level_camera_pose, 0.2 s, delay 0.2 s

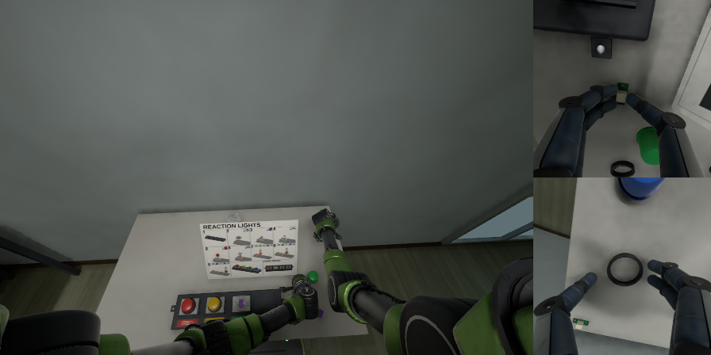R 306 990 461, 0 100 0, -88 0 -47, 70, tips 0 -44 145, 12 43 147, -12 43 147. L 135 1007 192, 0 100 0, -5 0 100, 11, tips 0 14 145, 12 -14 146, -12 -14 146. Base. Camera 1025, 0 75 66, 100 0 0
R577748365500600500412500453070t500500500i500500500m500500500 L534752298500600500495500600011t500500500i500500500m500500500 B500500500

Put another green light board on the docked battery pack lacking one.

R577747365500600500412500453071 L532748298500600500495500600000t500495498i500504498m500504499
